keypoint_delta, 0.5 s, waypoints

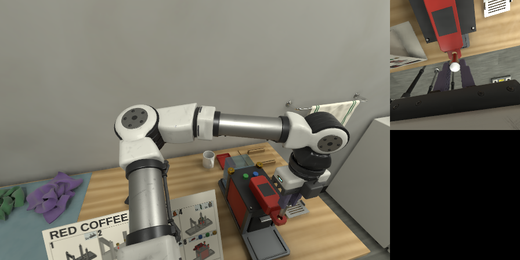R 246 417 271, 0 100 -1, 97 0 24, 20. Base. Camera 680, 0 57 82, 100 0 0

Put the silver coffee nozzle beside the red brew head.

R498514499519499505480499495 B500500500
